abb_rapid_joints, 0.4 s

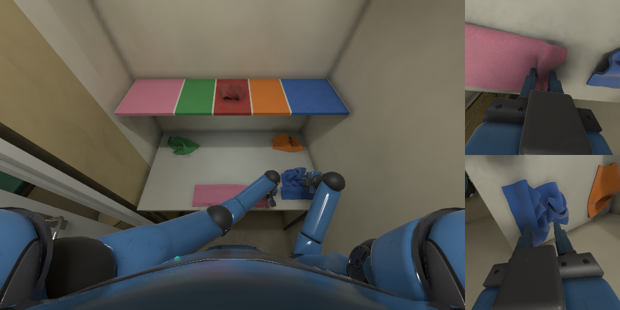R joints 29 -4 117 12 -91 -116, 451 -371 970, 42 0 -91, 91 0 42, 45. L joints -49 31 48 0 -79 45, 429 -181 839, 1 -1 -100, -6 -100 1, 27. Torso joints 781. Base. Head 0 54. Camera 102 0 1697, 58 0 -81, 0 -100 0
T_ROB_R: MoveAbsJ [29.2,-4.0,117.5,11.8,-91.4,-116.5], vmax, fine, tool0;
T_ROB_R: g_MoveTo 45.3;
T_ROB_L: MoveAbsJ [-48.6,31.4,48.4,0.0,-79.3,44.9], vmax, fine, tool0;
T_ROB_L: g_MoveTo 27.1;
Set_torso [780.8];
Set_base [0.0,0.0,0.0];
Set_head [0.1,54.3];

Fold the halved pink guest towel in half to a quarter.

T_ROB_R: MoveAbsJ [29.2,-3.9,117.3,11.8,-91.4,-116.4], vmax, fine, tool0;
T_ROB_L: MoveAbsJ [-47.9,30.7,48.9,0.1,-79.7,44.3], vmax, fine, tool0;
T_ROB_L: g_MoveTo 9.9;
Set_base [0.1,0.0,0.0];
